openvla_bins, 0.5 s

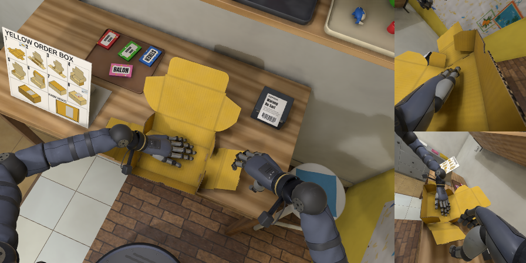R 133 127 844, -20 30 93, -57 -81 13, 56, tips 15 11 124, 21 82 126, 4 83 125, -13 83 122, -27 86 109. L -116 98 1083, 7 39 92, -100 5 5, 30, tips 56 -104 74, 27 -144 97, 4 -154 101, -17 -145 97, -40 -123 85. Base. Camera 1812, 8 -40 -91

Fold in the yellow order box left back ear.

91 137 126 94 174 204 177 128 124 128 128 131 128 128 132 128 128 132 128 128 132 127 175 141 124 128 128 128 72 128 128 128 128 128 128 128 129 129 128 128 128 128 128 128 128 128 128
